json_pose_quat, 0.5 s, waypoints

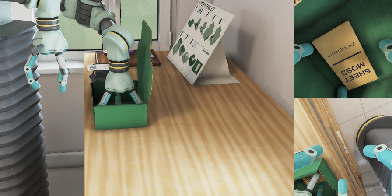R 444 -239 951, 0 0 -100, -87 50 0, 74, tips 0 -45 147, 39 23 146, -39 22 147. L 573 -61 797, 0 0 -100, -42 91 -1, 111, tips 0 70 146, 51 -31 147, -52 -32 147. Base. Camera 1042 -1345 1355, -27 90 -34, 96 28 0
{"right": {"position": [0.444, -0.239, 0.951], "rotation": [0.001, -0.501, 0.865, 0.001], "gripper": 0.074, "thumb": [0.000, -0.045, 0.147], "index": [0.039, 0.023, 0.146], "middle": [-0.039, 0.022, 0.147]}, "left": {"position": [0.573, -0.061, 0.797], "rotation": [0.001, -0.215, 0.977, -0.003], "gripper": 0.111, "thumb": [0.000, 0.070, 0.146], "index": [0.051, -0.031, 0.147], "middle": [-0.052, -0.032, 0.147]}, "base": [0.000, 0.000, 0.000]}

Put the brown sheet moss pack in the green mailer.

{"right": {"position": [0.444, -0.239, 0.950], "index": [0.038, 0.023, 0.146], "middle": [-0.040, 0.022, 0.147]}, "left": {"position": [0.572, -0.061, 0.807], "rotation": [0.002, -0.214, 0.977, -0.003], "gripper": 0.108, "thumb": [0.000, 0.056, 0.147], "index": [0.052, -0.030, 0.147], "middle": [-0.053, -0.030, 0.147]}}
